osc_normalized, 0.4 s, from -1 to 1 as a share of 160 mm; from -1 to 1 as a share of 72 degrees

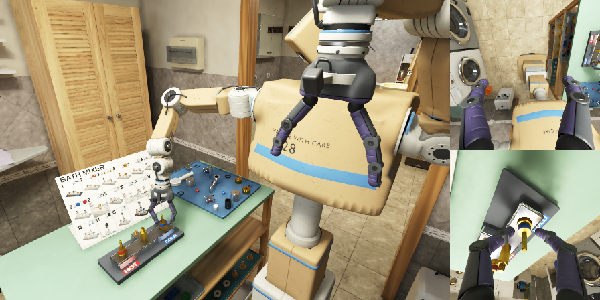R 272 -478 87, 17 11 -98, -50 86 0, 35, tips 0 -26 146, 0 25 147. L 387 120 594, 1 0 -100, 0 -100 0, 126, tips 0 75 146, 0 -74 147. Base. Camera 739 219 759, -71 -58 -40, -63 77 1

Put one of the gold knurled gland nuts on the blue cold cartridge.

[-0.378, 0.060, 0.090, -0.010, 0.021, -0.172, 0.12, 0.000, -0.064, 0.000, 0.000, 0.062, 0.001, -0.004, 0.001, 0.001, 0.000, 0.000, 0.000, -1.00, 0.000, 0.000, 0.000, 0.000, 0.000, 0.000, 0.000, 0.000, 0.000]
